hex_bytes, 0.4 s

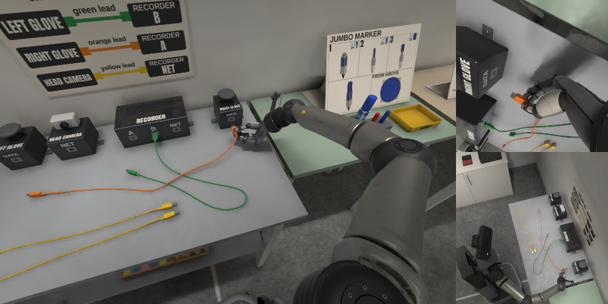R 31 506 519, -98 12 17, 12 99 -5, 5, tips 12 31 104, 20 48 105, 5 49 105, -8 36 47. Base. Head -26 50. Camera 569, 0 76 65, 100 0 0

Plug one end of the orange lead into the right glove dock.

8B282881D800800800FFF8037E881080080D805800800800800800800800800800800800
